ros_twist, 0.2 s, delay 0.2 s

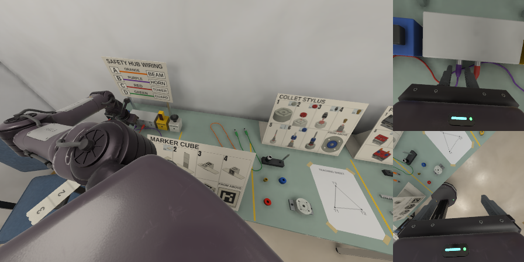R 457 -337 457, 0 0 -100, 0 -100 0, 110. L 172 733 47, 25 18 -95, 60 -80 0, 30. Base. Head 49 52. Camera 102 58 684, 41 47 -79, 75 -66 0

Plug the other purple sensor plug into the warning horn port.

right_twist: {linear: {x: 0.002, y: 0.002, z: 0.000}, angular: {x: 0.00, y: 0.00, z: 0.00}}
right_gripper: {position: 0.110}
left_twist: {linear: {x: -0.025, y: -0.037, z: 0.121}, angular: {x: -0.01, y: 0.01, z: -0.09}}
left_gripper: {position: 0.038}
cmd_vel: {linear: {x: 0.000, y: 0.000}, angular: {z: 0.00}}
head: {pan: 0.00, tilt: 0.00}
